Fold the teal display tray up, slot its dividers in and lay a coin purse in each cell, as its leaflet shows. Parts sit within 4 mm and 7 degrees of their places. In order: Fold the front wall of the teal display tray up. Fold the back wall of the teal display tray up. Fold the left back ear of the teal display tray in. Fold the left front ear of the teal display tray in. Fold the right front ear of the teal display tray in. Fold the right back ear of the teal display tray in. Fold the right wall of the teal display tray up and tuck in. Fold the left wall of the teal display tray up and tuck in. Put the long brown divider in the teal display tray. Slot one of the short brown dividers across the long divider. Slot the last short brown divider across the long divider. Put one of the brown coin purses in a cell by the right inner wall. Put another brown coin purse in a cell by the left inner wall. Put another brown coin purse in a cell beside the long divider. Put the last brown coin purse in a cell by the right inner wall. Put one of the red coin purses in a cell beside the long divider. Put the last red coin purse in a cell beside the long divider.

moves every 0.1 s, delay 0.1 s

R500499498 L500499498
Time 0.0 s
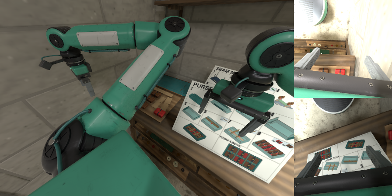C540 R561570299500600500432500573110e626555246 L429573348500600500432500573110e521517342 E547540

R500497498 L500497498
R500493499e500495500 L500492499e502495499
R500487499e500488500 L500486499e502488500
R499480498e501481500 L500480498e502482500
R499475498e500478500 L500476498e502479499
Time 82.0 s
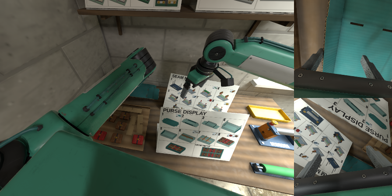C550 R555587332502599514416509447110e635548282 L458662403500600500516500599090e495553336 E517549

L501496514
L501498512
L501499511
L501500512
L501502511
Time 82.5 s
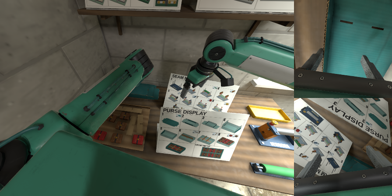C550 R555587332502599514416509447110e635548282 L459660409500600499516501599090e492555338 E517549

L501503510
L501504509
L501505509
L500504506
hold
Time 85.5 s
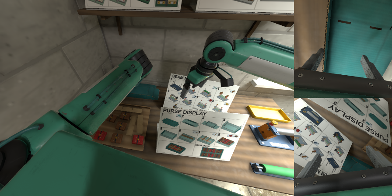C550 R555587332502599514416509447110e635548282 L459660411500600499516501599090e492555338 E517549

L502506512
L501508510
L501510509
L501511508
L501511506
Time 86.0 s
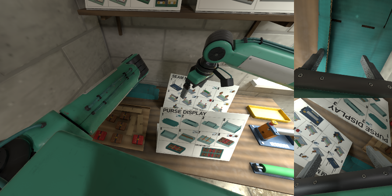C550 R555587332502599514416509447110e635548282 L460663416500600499516501599090e488561340 E517549

hold
hold
hold
hold
hold
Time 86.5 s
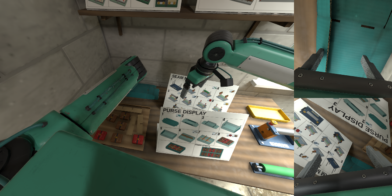C549 R556587333502599514416509447110e635548283 L460664417500600497516503599091e486563342 E517549

hold
hold
hold
hold
hold
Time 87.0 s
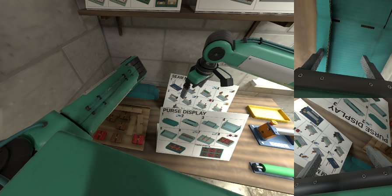C549 R556587333502599514416509447110e635548283 L460664417500600497516503599091e486563342 E517549

hold
hold
hold
hold
hold
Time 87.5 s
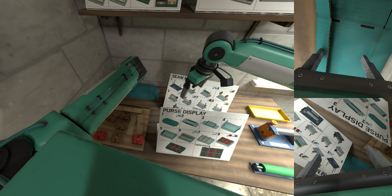C549 R556587333502599514416509447110e635548283 L460664417500600497516503599090e486563342 E517549

hold
hold
hold
hold
hold
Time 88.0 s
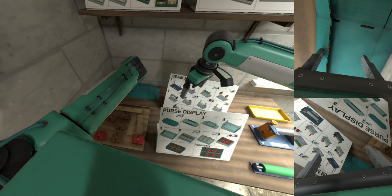C549 R555587333502599514416509447110e635548282 L460664417500600498516502599090e486563341 E517549

hold
hold
hold
hold
hold
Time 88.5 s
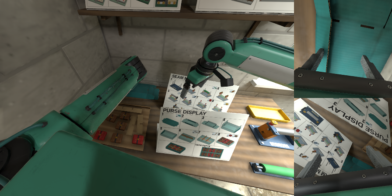C549 R555587333502599514416509447110e635548282 L460664417500600498516502599090e486563341 E517549

hold
hold
hold
hold
hold
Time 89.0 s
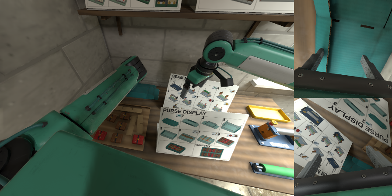C549 R555587333502599514416509447110e635548282 L460664417500600498516502599090e486563341 E517549

hold
hold
hold
hold
hold
